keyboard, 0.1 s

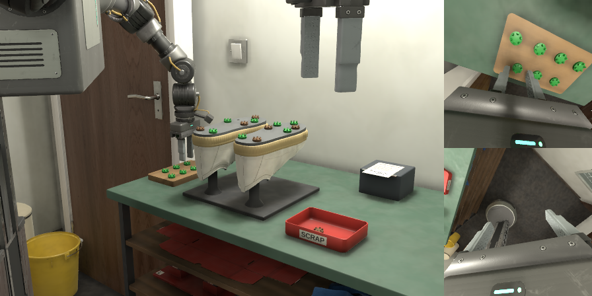R 117 68 561, 0 100 0, 13 0 -99, 110. L -127 458 1579, -1 100 0, -52 0 -85, 34. Camera 508, 0 26 96, 100 2 0

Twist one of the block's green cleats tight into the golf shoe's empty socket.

L> f5
